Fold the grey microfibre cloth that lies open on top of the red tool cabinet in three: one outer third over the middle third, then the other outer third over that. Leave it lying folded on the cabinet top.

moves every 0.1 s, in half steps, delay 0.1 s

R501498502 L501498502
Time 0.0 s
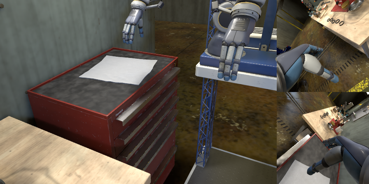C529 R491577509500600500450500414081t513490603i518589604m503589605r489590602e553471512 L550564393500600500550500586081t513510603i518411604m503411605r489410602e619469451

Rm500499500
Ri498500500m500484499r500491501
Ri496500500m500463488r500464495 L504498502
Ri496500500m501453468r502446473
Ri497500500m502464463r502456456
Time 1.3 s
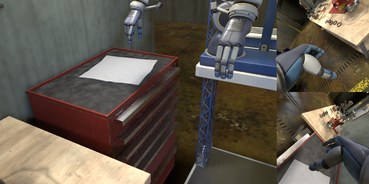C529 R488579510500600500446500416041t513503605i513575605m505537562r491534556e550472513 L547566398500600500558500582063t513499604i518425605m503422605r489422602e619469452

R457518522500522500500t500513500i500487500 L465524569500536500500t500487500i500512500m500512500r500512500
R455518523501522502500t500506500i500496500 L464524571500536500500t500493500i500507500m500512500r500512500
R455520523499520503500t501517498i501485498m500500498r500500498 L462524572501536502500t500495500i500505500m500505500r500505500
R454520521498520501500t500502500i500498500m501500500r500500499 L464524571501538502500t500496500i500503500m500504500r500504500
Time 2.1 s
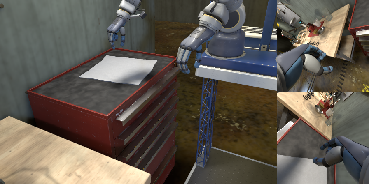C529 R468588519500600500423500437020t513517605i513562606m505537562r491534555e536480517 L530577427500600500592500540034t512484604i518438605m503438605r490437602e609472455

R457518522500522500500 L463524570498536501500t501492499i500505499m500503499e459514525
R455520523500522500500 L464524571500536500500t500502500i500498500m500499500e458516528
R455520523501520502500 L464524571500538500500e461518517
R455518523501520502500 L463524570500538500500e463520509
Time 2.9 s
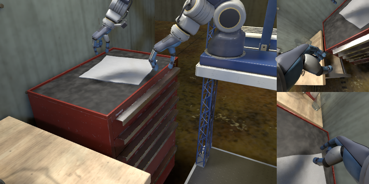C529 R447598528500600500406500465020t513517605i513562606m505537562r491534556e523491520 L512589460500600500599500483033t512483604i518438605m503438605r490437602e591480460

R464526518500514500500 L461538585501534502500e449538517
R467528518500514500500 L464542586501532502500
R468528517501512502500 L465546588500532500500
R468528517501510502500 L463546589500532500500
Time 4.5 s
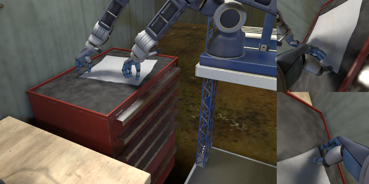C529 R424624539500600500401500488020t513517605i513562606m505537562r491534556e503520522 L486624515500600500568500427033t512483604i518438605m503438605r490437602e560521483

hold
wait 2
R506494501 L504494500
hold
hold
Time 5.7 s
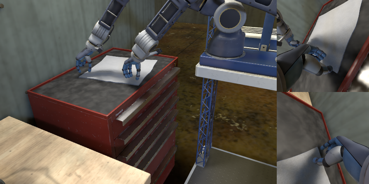C529 R424623539500600500401500488020t513517605i513562606m505537562r491534556e504520523 L487623514500600500568500427033t512483604i518438605m503438605r490437602e560521481

R502506499 L503506501
R502518499 L503518501
R503520501 L502522499
R503518501 L503520501
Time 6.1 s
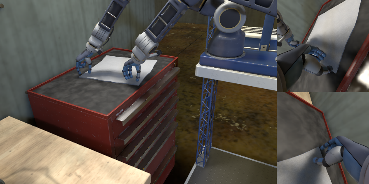C529 R424627538500600500401500488020t513517605i513562606m505537562r491534556e503522524 L487627514500600500568500427033t512483604i518438605m503438605r490437602e558523479

R502514499499500503500 L504514502
R503510501 L504510502
R504504502 L503506501
R503502501 L503504501
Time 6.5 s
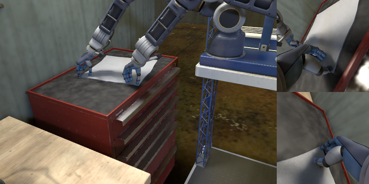C529 R424629538499600500401499488020t513517604i513562606m505537562r491534556e503524526 L487629514500600500568500427033t512483604i518438605m503438605r490437602e558525479

hold
R503502501t500499500 Lt500500501i500499501m500500501
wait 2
Rt500503500i500496500 Lt500496500i500503500m500503500r500504500
R506502501t500505500i500494500 L503504501t500494500i500506500m500505500r500505500
Lm500505500r500505500
R507504503t500505500i500494500 L502504503t500494500i500506500m500505500r500505500
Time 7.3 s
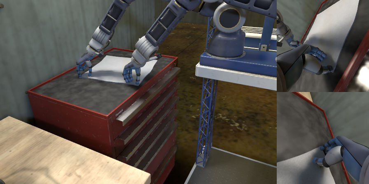C529 R424629538499600500401499488017t513518604i513558606m505537562r491534556e503524526 L486629515500600500568500427027t512481605i518442606m504441605r490441602e558525479

R508504502t499505500i500494500 Lt500494500i500507500m500505500r500505500
R508504502i500494500 L502504503i500507500m500505500r500505500
R508504502t499505500i501493500 L500506504t501494500i500507500m500505500r500505500
R508504502t499505500i501493500 L500506504t501494500i500508499m500505500r500505500
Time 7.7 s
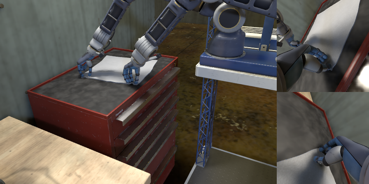C529 R425629539499600500401499488010t513522605i513552606m505537562r491534556e503523527 L486629515500600500568500427016t512475605i517447606m504446605r490447602e557526480

R508504502t499505500i501493500 L502506503t500494500i500508499m500505500r500505500
R508506502t499506500i501493499 L502506503t500494499i500508499m500505500r500506500
R509506504t499506499i501492498 L502506503t500493499i500508499m500505500r500506500
R509504504t499507499i501493498 L502506503t500494500i500508499m500506500r500506500
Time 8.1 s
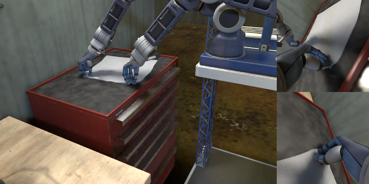C529 R426629539499600500401499488003t514526605i514545606m505537562r491534556e504523527 L485629516499600500568500427004t512470605i518454606m503452606r489453603e557526481

R509504504t499507499 L503506505t500495500i500507498m500506500r500506500
Rt499506498i501494498 Lt500498499i500503499m500507499r500506500
R507504503t501520492i504479490m500500498r500500498 Lm500507499
Rt503532483i507467480m500500497 Lt501483495i499509497m500505497
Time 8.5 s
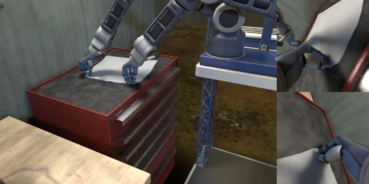C529 R427629539499600500401499488000t514529605i514545606m505537562r491534556e504522528 L484629516499600500569501427002t513471606i518456606m503456607r489460603e557526481

R503498501t504536479i509464475r500500497 L503498501500500500500t503468487i498515493m501508495
Rm500500497 Lt505457476i497522488m501511492
Ri508465475r500500498 Lt505458475i497524487
Rm500500497r500500498
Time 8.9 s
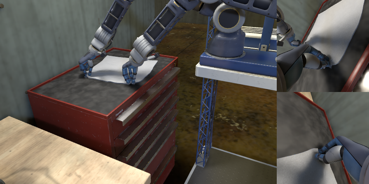C529 R427629539499600500401499488000t514530604i514543605m505537559r491534553e504522528 L484629516499600500569501427000t513468606i518455606m504457606r489462603e558526481

Rr500500498
Rm500500497r500500498
Rt504536479r500501498
Rm500500498r500501498
Rm500500498r500501498
Rm500501498r500501498
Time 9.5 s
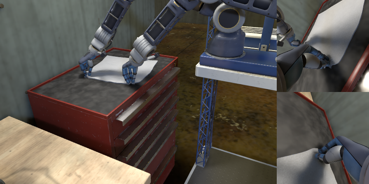C529 R427629539499600500401499488000t514530604i514543605m505537554r491535548e504522528 L484629516499600500569501427000t513467605i518455606m505457606r489462603e558526481

hold
Rr500501499
hold
hold
hold
hold
hold
hold
hold
Ri508464475
hold
hold
hold
hold
R503498501
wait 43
R503488501 L504488502
R502474499 L504476500499500498500
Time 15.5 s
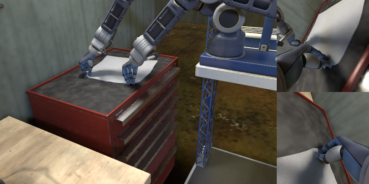C529 R427629539499600500401499488000t514530604i514543605m505538553r491536547e504522528 L484629516499600500569501427000t513467605i518455606m505456606r489462603e558526481

R495460491496502500500 L499462491496500500500
R489456486494504501500 L497458483494498501500
R493470488 L499470487
R500488496498502501500 L502486496498500501500
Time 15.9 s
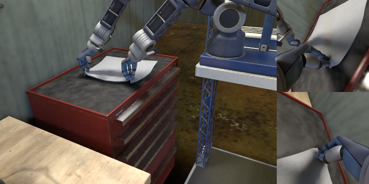C529 R425621537499600497401498489000t514530604i514543605m505538553r491536547e505518524 L483621514499600497569499428000t513467605i518455606m505456606r489462603e560521483

L502496499498500501500
hold
hold
hold
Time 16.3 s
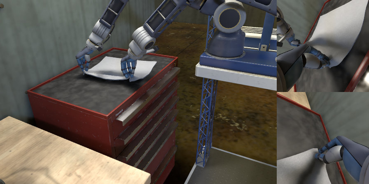C529 R425621536499600497401498490000t514530604i514543605m505538553r491536547e505518524 L483621513499600497569498428000t513467605i518455606m505456606r489462603e560521484

hold
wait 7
R494494487498502501500 L495496484498500501500
R485492472497504502500 L483494466497502502500
R475492452494508501500 L471492445495502503500
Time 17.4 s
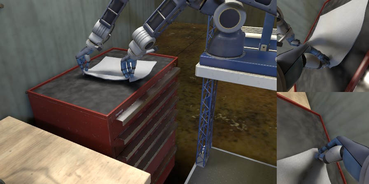C529 R423621533498600496400498491000t514530604i514543605m505538553r491536547e504518522 L481620510498600496569498428000t513467605i518455606m505456606r489462603e560521483

R469490442494510501500 L464492430493502504500
R465488435493510504500 L460492424493502504500
R464488433493512504500 L459490422493502504500
R465488435492512502500 L460490424492504502500
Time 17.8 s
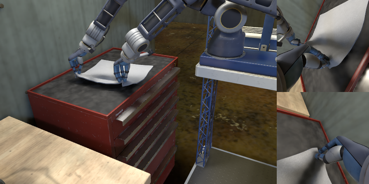C529 R416619522496600491400496498000t514530604i514543605m505538553r491536547e502519514 L473619496496600492568497427000t513467605i518455606m505456606r489462603e557526478

R464488433492510502500 L459488422493504504500e484534463
R463488436493512504500 L460490424493502504500e485536460
R465488435493512504500 L459488422491502505500
R463488436492512502500 L457488423491502505500
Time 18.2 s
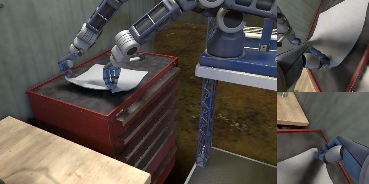C529 R408617507493599486400494507000t514530604i514543605m505538553r491536547e499523501 L464617479493599486566494425000t513467605i518455606m505456606r489462603e554534470

R464488438492510502500 L461490425493502504500
R472490447495508503500 L469492439495502503500
R481490465497506502500 L478494457497502502500
R491494482497504502500 L489496479
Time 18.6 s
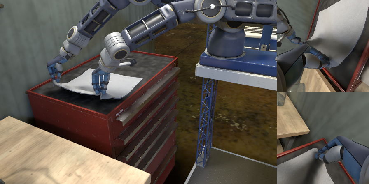C529 R400616494491598482401493514000t514530604i514543605m505538553r491536547e498528490 L455616464491598482565492424000t513467605i518455606m505456606r489462603e552546462

R499496494 L498496492498500501500
hold
R503496501
hold
